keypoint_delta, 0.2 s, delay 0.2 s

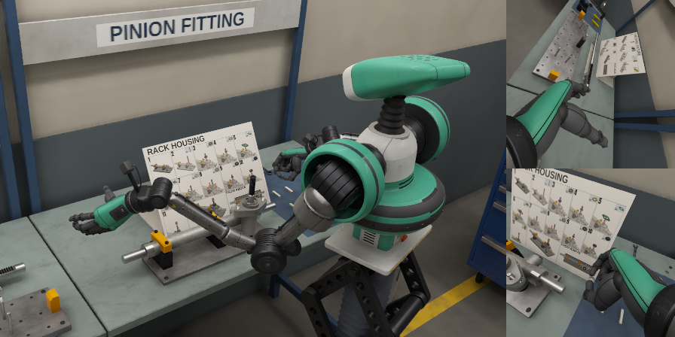R 168 952 1630, -31 90 -31, -71 0 71, 3, tips 17 33 107, 18 58 109, 6 44 67, -10 42 59, -21 40 54. L -360 842 1245, -64 30 71, 57 -44 69, 96, tips 15 12 123, 21 -106 124, 4 -106 125, -13 -107 122, -28 -104 102. Base. Camera 1091, 4 49 87, 100 -8 0

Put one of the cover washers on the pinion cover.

R463470408501498499506498491t500504498i501495498m500500500r500500500l500500500 L500500500m500500500 B500500500
